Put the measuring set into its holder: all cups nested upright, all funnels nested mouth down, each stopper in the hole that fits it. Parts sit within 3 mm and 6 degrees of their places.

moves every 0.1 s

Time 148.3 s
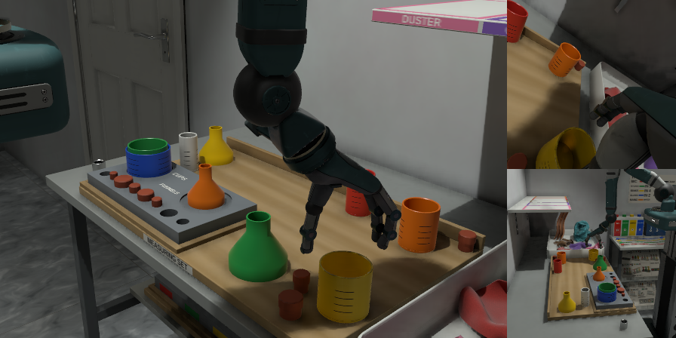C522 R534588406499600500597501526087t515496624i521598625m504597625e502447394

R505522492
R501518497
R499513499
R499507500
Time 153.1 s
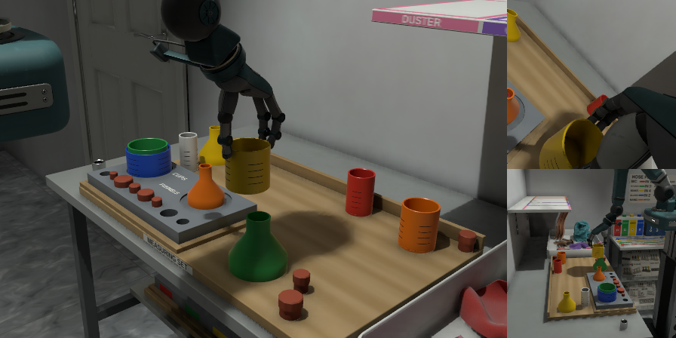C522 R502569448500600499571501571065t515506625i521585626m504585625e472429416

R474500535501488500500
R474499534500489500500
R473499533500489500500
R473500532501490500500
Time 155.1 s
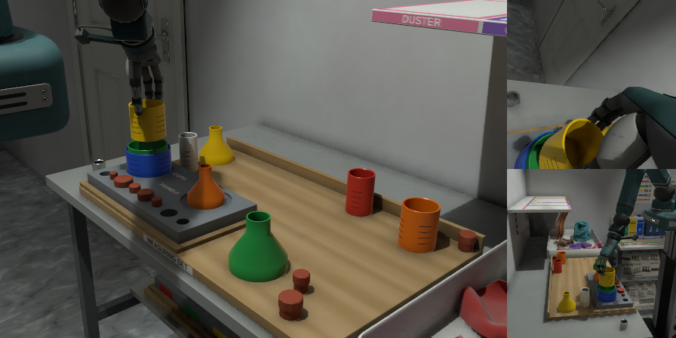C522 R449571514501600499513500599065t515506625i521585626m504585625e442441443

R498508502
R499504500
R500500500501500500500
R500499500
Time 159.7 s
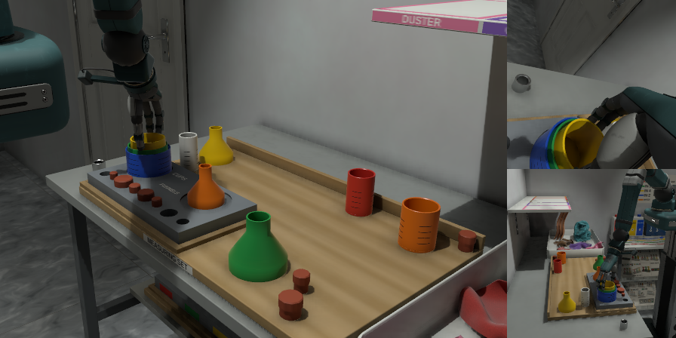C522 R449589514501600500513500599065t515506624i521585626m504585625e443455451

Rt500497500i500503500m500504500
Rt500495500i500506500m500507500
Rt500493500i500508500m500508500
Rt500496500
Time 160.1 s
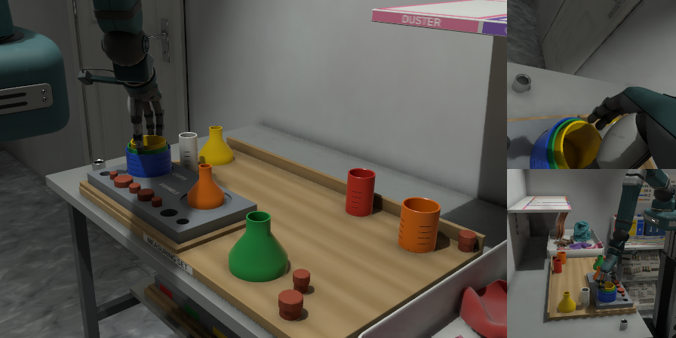C522 R449589514501600500513500599074t515501624i521590626m504591625e443455451

Rt500499500
hold
Rt500501500
R500499500t500501500
R500496500
R500492499
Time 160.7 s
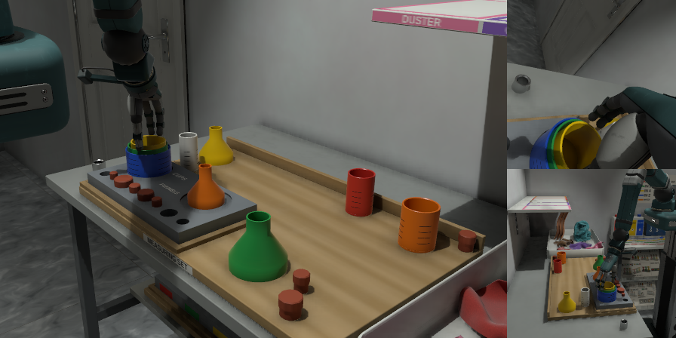C522 R449588514501600500513500599081t515499624i521594626m504595625e443454451

R500488500
R500486500
R500488500
R499492500
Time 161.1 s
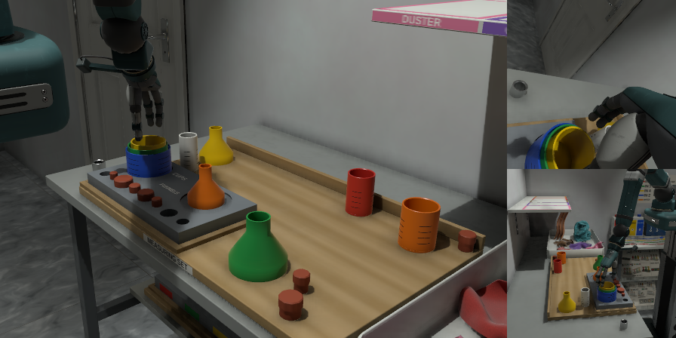C522 R449583514501600500513500599081t515499624i521594626m504595625e443450448

R500495500
hold
R500500500
hold
R501500499t500502500
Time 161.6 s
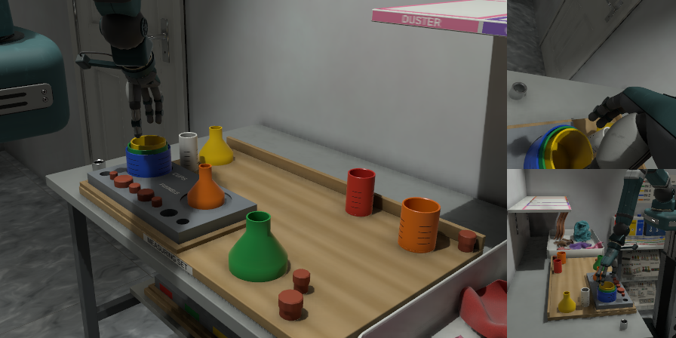C522 R449582514501600500513500599081t515499624i521594626m504595625e442449448

R505499496500501500500t500506501i500498500m500498500
R509499493500502500500t500502500i500501500m501500500
R514498489500503500500t500499500i500499500m500499500
R520498485500505500500
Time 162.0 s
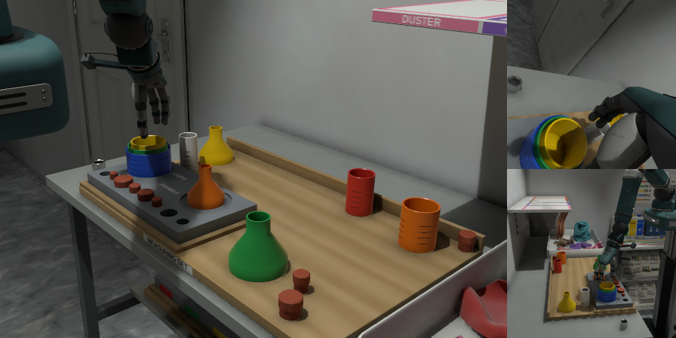C522 R453581511501600500517500599078t515501624i521594626m504594625e444448447

R525498482500506500500
R529499480500507500500
R531500480499507500500
R533501482500508500500
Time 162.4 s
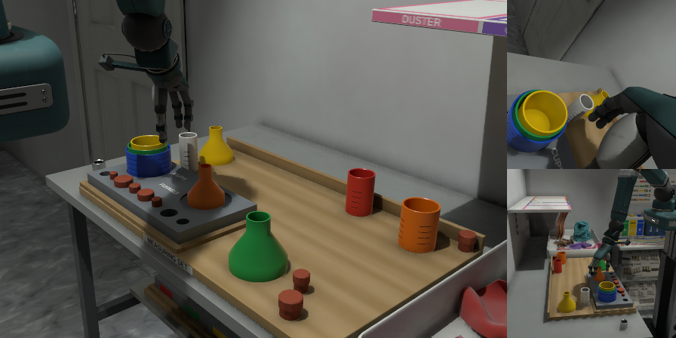C522 R466581503500600500527500596078t515500624i521593626m504594625e451446444

R533501483500508500500
R533501483500508500500
R533500483500508500500
R532500483500508500500
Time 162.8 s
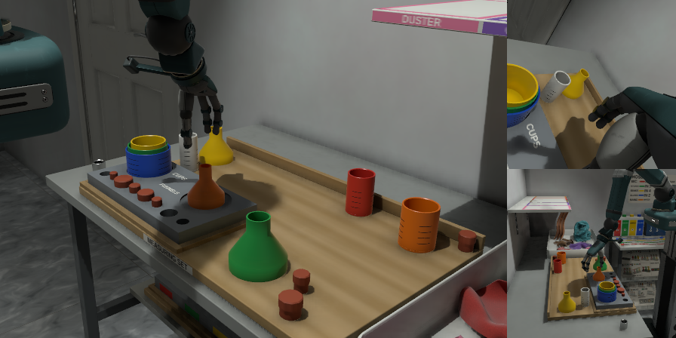C522 R480581496500600500539500592078t515500624i521593626m504594625e459445441

R532500483500507500500
R532501482499508500500
R531502480500508500500
R531503479500508500500
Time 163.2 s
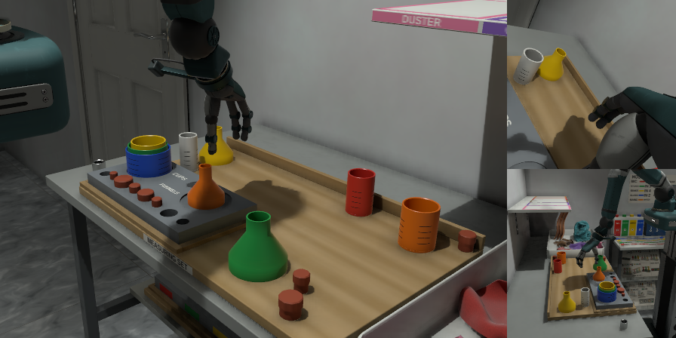C522 R493582488500600500549500587078t515500624i521593626m504594625e466445437

R532503479500508500500
R532502480500508500500
R532500481500508500500
R532499481500508500500
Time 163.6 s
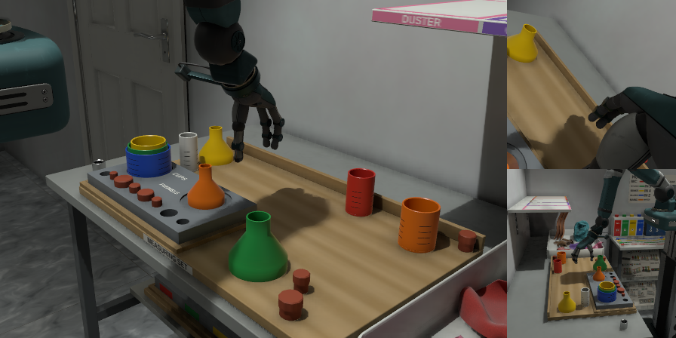C522 R506582480499600500560500580078t515500624i521593626m504594625e474446433

R532499481500508500500
R532501481500507500500
R532502482500507500500
R532503481500507500500
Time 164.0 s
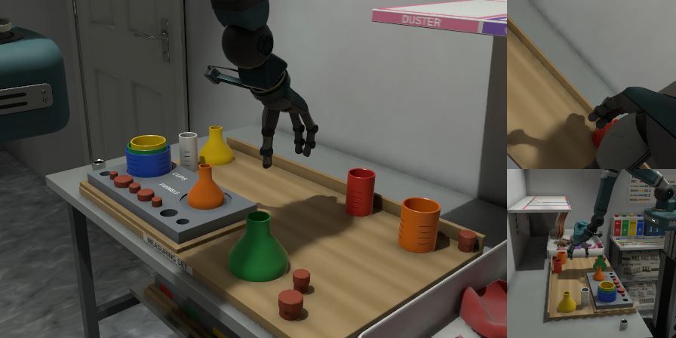C522 R520583473499600500569501573078t515500624i521593626m504594625e481447428

R532503481500507500500
R533503482500507500500
R534503483500507500500
R535503484500507499500
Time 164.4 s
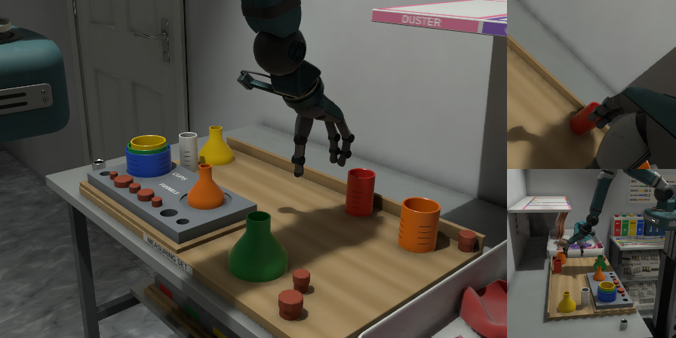C522 R532584467499600500575501566078t515500624i521593626m504594625e487449424

R534504484500507499500
R533504484500506500500
R533504484500506500500
R533505484500506500500
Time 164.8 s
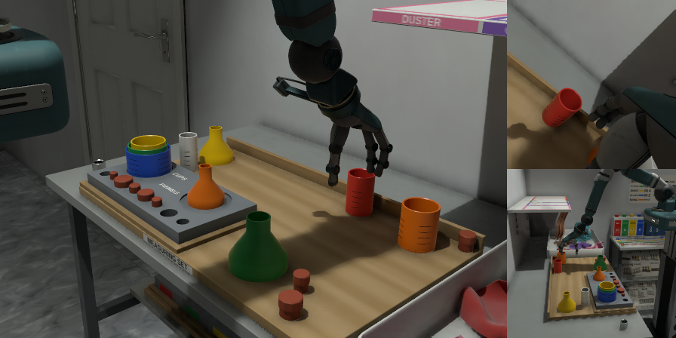C522 R548586460499600500582501557078t515500624i521593626m504594625e494453419

R533504483500506499500
R533503483500506499500
R533504484500505500500
R532505486500505500500
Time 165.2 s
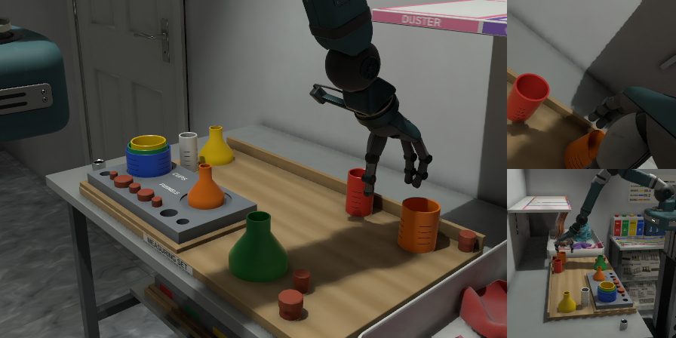C522 R562588453499600500587501550078t515500624i521593626m504594625e499458415

R531505487500505500500
R527507488500504499500
R517512492500502499500
R508515496
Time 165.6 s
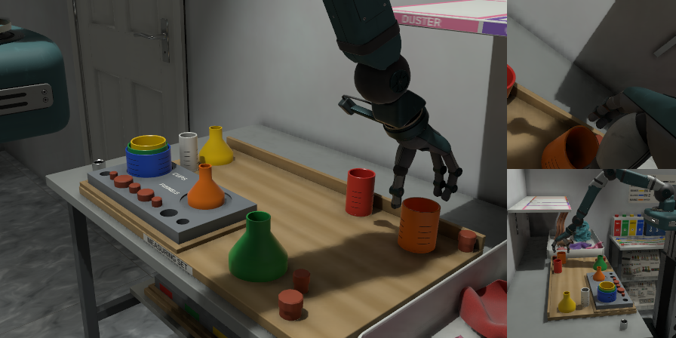C522 R572592450499600500589501546078t515500624i521593626m504594625e504465412

R503514498500501500500
R501510499
R500505500
hold
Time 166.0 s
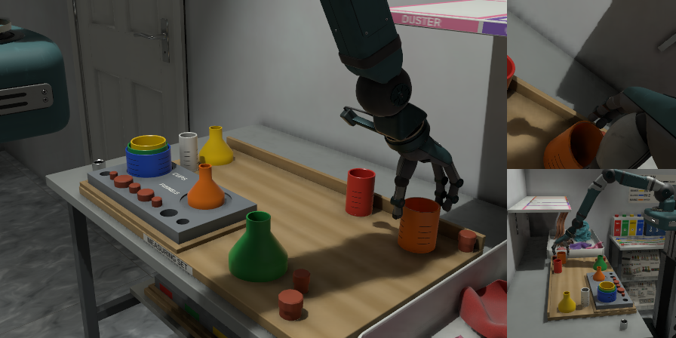C522 R572596450499600500589501545078t515500624i521593626m504594625e505469412

hold
Rt500501500m500499500
R500499500t500505500i500496500m500495500
R500498500
Rt500505500i500496500m500495500
